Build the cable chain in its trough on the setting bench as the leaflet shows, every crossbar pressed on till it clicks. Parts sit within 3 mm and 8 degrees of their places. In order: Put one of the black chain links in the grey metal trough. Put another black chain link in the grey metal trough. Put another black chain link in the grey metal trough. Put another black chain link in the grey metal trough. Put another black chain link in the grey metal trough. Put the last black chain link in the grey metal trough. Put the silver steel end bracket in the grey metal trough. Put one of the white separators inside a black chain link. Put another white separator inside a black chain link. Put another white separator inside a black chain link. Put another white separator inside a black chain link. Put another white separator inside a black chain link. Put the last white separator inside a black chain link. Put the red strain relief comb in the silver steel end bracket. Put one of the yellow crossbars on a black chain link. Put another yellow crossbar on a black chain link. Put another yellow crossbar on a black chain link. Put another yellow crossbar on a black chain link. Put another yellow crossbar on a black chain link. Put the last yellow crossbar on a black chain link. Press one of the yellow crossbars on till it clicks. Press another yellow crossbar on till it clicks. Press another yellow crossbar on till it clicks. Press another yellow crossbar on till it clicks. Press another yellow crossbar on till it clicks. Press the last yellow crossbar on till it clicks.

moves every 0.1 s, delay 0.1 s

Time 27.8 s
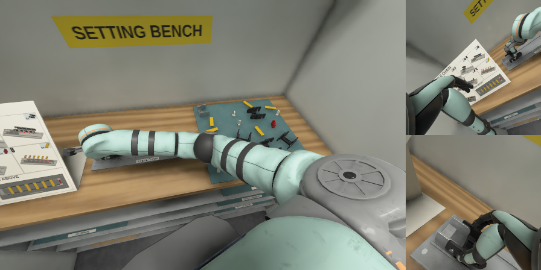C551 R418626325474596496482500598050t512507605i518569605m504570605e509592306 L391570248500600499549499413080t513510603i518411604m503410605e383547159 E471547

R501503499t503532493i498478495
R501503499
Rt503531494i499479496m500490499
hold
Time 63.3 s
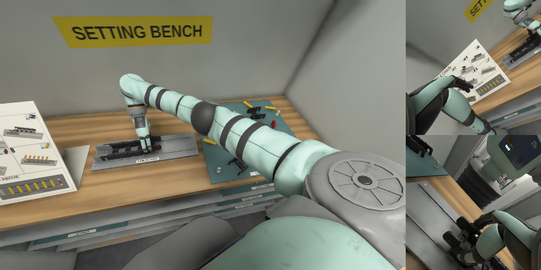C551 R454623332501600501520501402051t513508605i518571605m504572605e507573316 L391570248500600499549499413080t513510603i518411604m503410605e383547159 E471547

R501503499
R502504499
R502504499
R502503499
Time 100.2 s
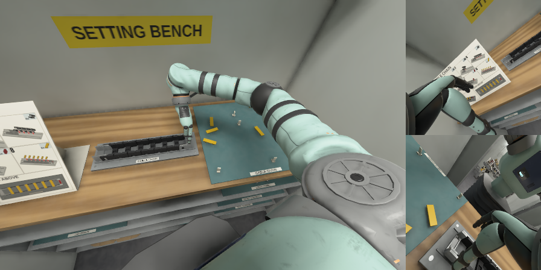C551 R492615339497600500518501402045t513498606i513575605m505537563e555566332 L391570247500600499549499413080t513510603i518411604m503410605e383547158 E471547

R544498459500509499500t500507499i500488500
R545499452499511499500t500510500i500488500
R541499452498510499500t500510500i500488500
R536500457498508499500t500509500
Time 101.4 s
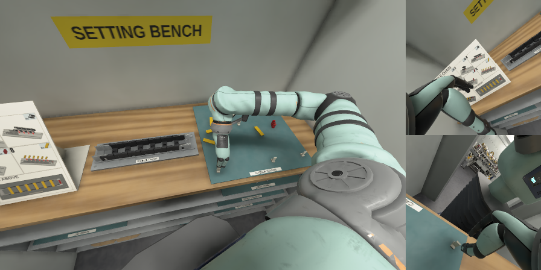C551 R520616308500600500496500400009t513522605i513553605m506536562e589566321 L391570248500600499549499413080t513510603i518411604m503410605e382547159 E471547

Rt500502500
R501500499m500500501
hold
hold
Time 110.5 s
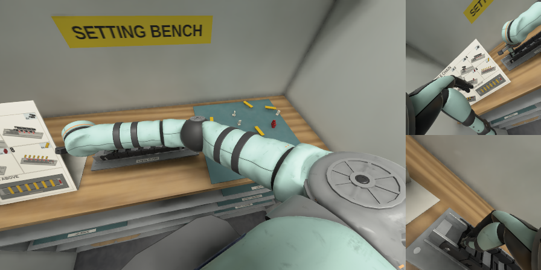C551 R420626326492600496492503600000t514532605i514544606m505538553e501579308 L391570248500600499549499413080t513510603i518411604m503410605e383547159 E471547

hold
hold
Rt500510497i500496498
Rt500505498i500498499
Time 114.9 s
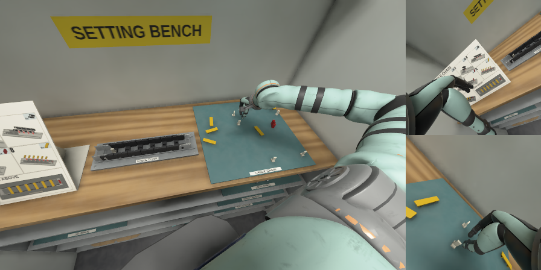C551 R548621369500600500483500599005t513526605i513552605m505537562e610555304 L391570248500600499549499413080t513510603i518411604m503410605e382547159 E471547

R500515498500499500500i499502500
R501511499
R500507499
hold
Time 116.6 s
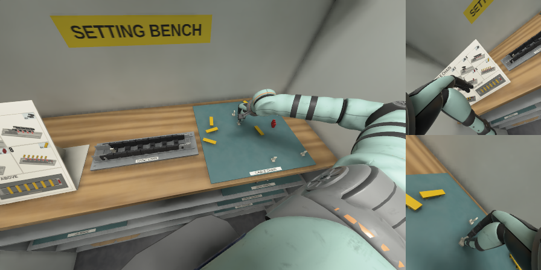C552 R548626369500600500482500598000t513534605i514546606m505537562e610559303 L391570248500600499549499413080t513510603i518411604m503410605e382547159 E471547

R500473499t501509497i501491497m500500497
R497458496m500500497
R490451491
R473467477501500500500
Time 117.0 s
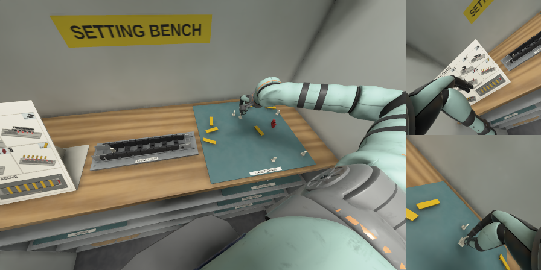C552 R546610367500600500482500598000t513534604i514546606m505537557e610547303 L391570247500600499549499413080t513510603i518411604m503410605e382547159 E471547

R456487464501501500500m500500498
R448497459
R447498458501501501500
R446498460501501501500m500500498
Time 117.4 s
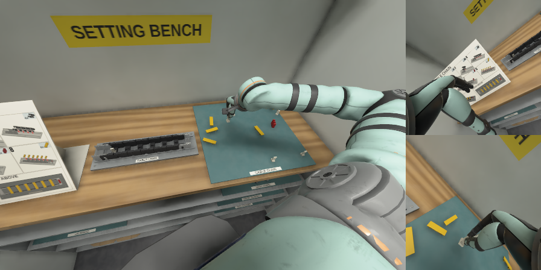C552 R525607350500600502484498599000t513534604i514546606m505537556e603559311 L391570248500600499549499413080t513510603i518411604m503410605e382547159 E471547

R445499462501501500500
R443499466501501500500
R440498471501501500500m500501498
R437498477501501500500
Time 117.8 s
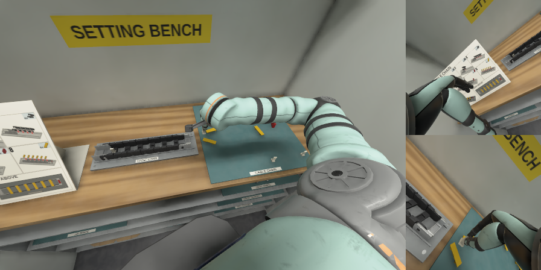C552 R499607335500600504485496599000t513534604i514546606m505538554e576573325 L391570247500600499549499413080t513510603i518411604m503410605e382547159 E471547

R436498482501501500500
R435498486501501501500e426503506
R435498490501502501500e431503498
R436499493501502501500e434503491
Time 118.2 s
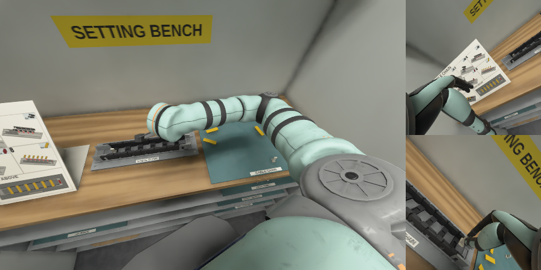C551 R473607330500600506487495599000t513534604i514546606m505538553e550574330 L391570248500600499549499413080t513510603i518411604m503410605e382547159 E471547

R436499495501501501500e438504485
R435498496501501502500
R438501496501501502500
R453515497
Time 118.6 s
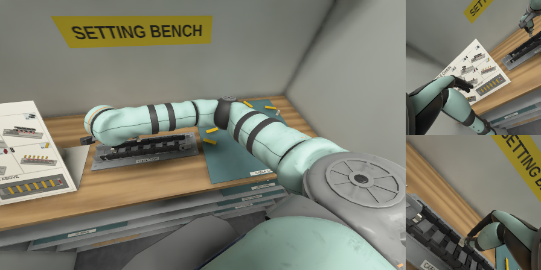C551 R444607328501600507489493599000t513534604i514546606m505538553e521574324 L391570248500600499549499413080t513510603i518411604m503410605e383547159 E471547

R470527499501500502500
R487529500
R499524501
R503514502
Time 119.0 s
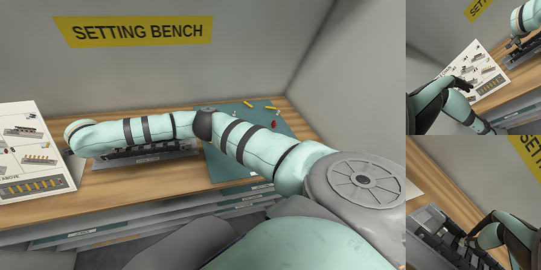C551 R432619327500600508489492599000t513534604i514546606m505538553e508578315 L391570248500600499549499413080t513510603i518411604m503410605e383547159 E471547

hold
R502500501
hold
hold
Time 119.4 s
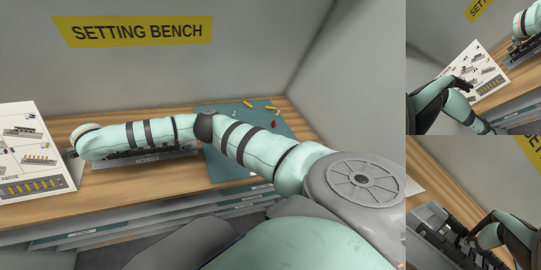C551 R432621327500600508489492599000t513534604i514546606m505538553e508579315 L391570248500600499549499413080t513510603i518411604m503410605e383547159 E471547

hold
R502498500
R503498501
hold
hold
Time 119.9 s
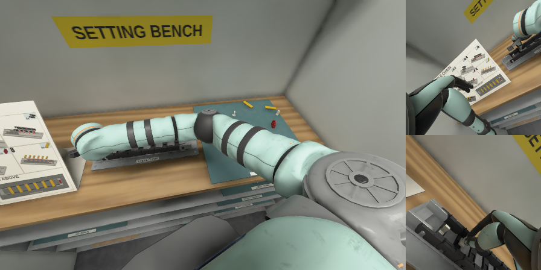C551 R432621328500600508489492599000t513534604i514546606m505538553e509579315 L391570248500600499549499413080t513510603i518411604m503410605e383547159 E471547

hold
R501499499500500501500
R501501499499500502500
R502503499
R502503499499500501500
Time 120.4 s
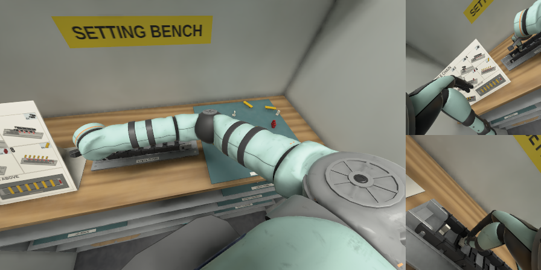C551 R432622327498600507489493599000t513534604i514546606m505538553e510579315 L391570248500600499549499413080t513510603i518411604m503410605e383547159 E471547

R502503499
R501503500
R501503500
R501503499
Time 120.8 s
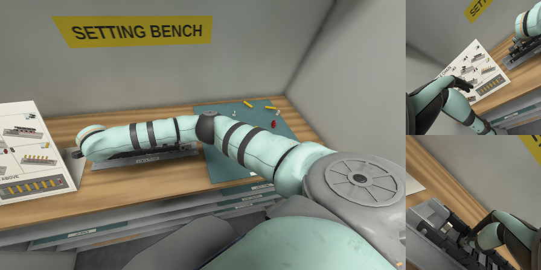C551 R432624327498600506489493599000t513534604i514546606m505538553e510580315 L391570248500600499549499413080t513510603i518411604m503410605e383547159 E471547

R502502499
hold
hold
hold
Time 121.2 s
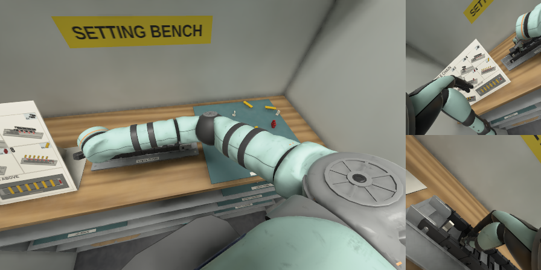C551 R432625327497600507489493599000t513534604i514546606m505538553e510581315 L391570248500600499549499413080t513510603i518411604m503410605e383547159 E471547

R501498500t501504499i501495499
Rt499500500i500499500
Rt500499500i500501500
Rt500499500i500502500
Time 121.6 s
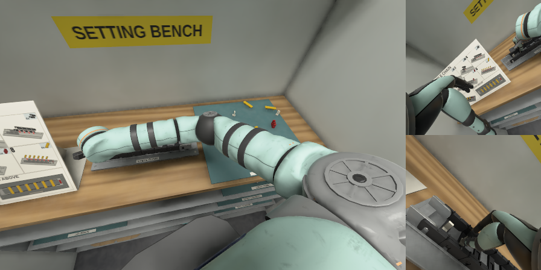C551 R432625327498600506489493599000t512533605i514547606m505538552e510581315 L391570248500600499549499413080t513510603i518411604m503410605e383547159 E471547

Rt501498500i500502500
R501497499t500498500i499503500
R501496499
R502494500t500498500i500501500m500500502
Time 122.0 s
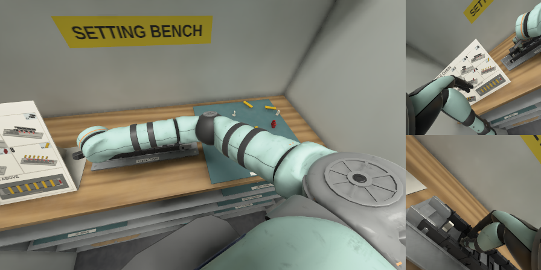C551 R432624327497600506489493599001t513531605i513550606m505538552e510580315 L391570248500600499549499413080t513510603i518411604m503410605e383547159 E471547

R502484500m500498504
R504474500m500499507e499489505
R516469501500501500500i500499499m500500503e509489511
R531470503500502500500m500498504e521494517
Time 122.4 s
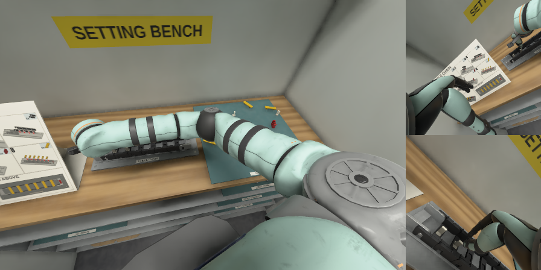C551 R435615327497600507490493599001t513529605i514549606m505537558e512577318 L391570248500600499549499413080t513510603i518411604m503410605e383547159 E471547

R548481506500502500500m500499503e537501520
R561494508500502499500e550505520
R567498509499503499500
R568500509499504499500m500501501
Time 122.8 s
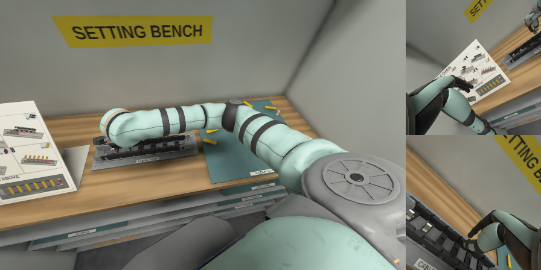C551 R455610330497600507492493599000t513529605i513549605m505536561e526578325 L391570248500600499549499413080t513510603i518411604m503410605e383547159 E471547

R567500508499505499500m500501501
R566500508499505498500
R566499510499506498500m500500501e562493499
R567499512499507499500e564493492
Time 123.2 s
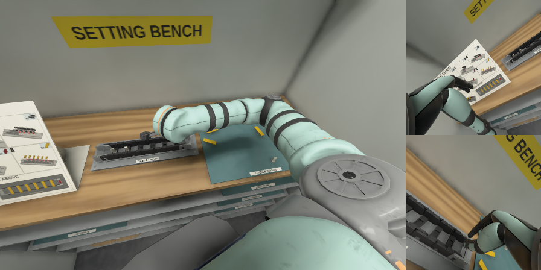C551 R484610334497600506499494600001t513529605i513549605m506537562e553576329 L391570248500600499549499413080t513510603i518411604m503410605e382547159 E471547

R567500514499507499500e565490486
R566500516499508499500
R565500518499509499500
R564500520499510498500
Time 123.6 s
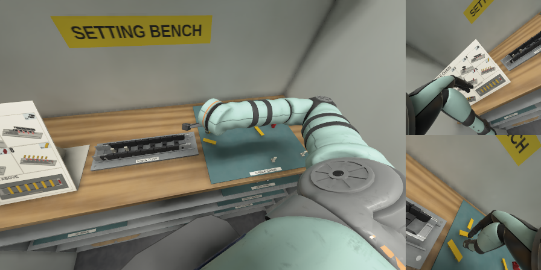C551 R513610340498600505510495599001t513529605i513549605m506536562e582571323 L391570247500600499549499413080t513510603i518411604m503410605e382547158 E471547

R563499523499511499500
R561498525500512499500
R560498528500513499500
R559498530499513500500
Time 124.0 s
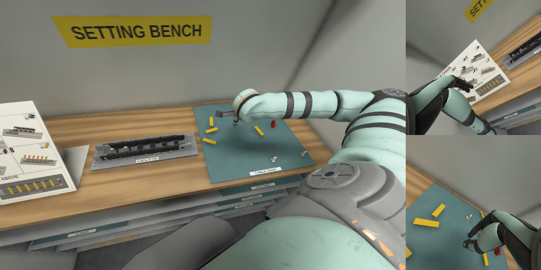C551 R543610353500600504529496595001t513529605i513549605m506536562e607551308 L391570248500600499549499413080t513510603i518411604m503410605e382547159 E471547

R557498532499513500500
R556498533499514500500
R556498534499515500500
R556498534500516500500
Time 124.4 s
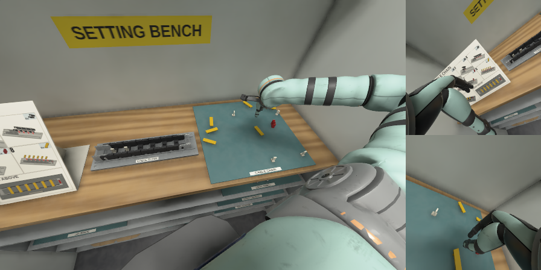C551 R569610368500600502549499587001t513529605i513549605m506536562e611540301 L391570248500600499549499413080t513510603i518411604m503410605e382547159 E471547

R556499534500515499500
R555499534500514499500
R552499532500513500500
R545502527500512500500
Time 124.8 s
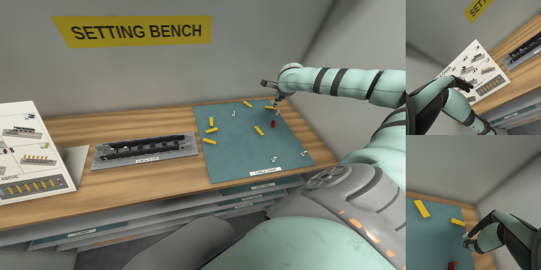C551 R593610383500600500567500575001t513529605i513549605m506536562e610543302 L391570248500600499549499413080t513510603i518411604m503410605e382547159 E471547

R529511517500509500500
R513519507500506499500
R503514501500503499500
hold
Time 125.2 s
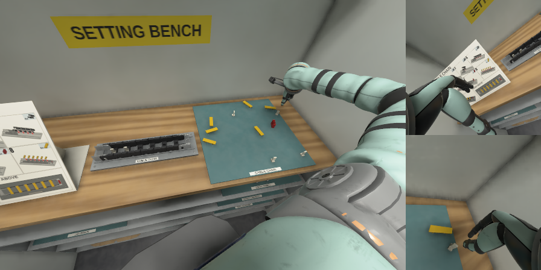C552 R601616388500600500574500568001t513529605i513549605m506536562e609550305 L391570248500600499549499413080t513510603i518411604m503410605e382547158 E471547

hold
hold
hold
hold
R499499499
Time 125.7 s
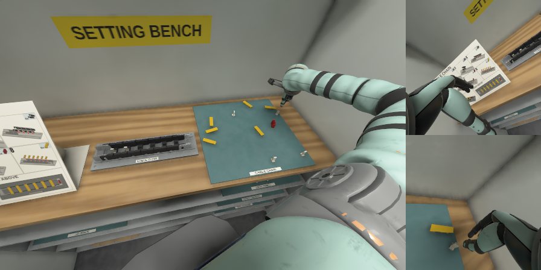C551 R601616388500600500574500568001t513529605i513549605m506536562e609550305 L391570248500600499549499413080t513510603i518411604m503410605e382547159 E471547

R498499499
hold
hold
hold
R500507498t500496499i499505500
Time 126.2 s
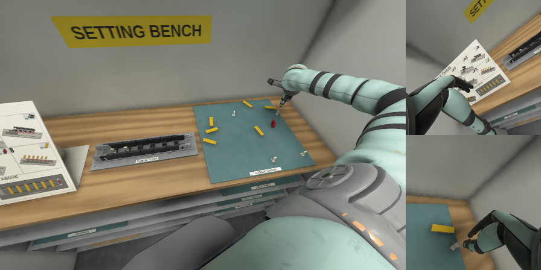C551 R601616388500600500574500568001t513529605i513549605m506536562e609550305 L391570248500600499549499413080t513510603i518411604m503410605e382547159 E471547

R501515498500499500500
R501518499t500496500
R500516499
R499512499
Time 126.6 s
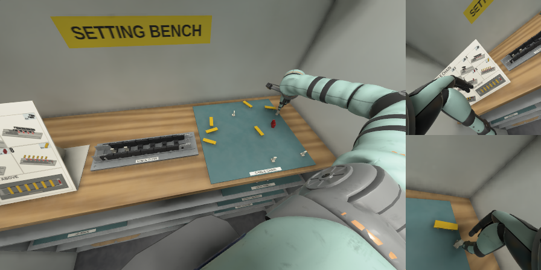C551 R601622388500600500573500568006t513526604i513553605m506537563e609554305 L391570248500600499549499413080t513510603i518411604m503410605e382547159 E471547

R500506499
R500502499
hold
hold
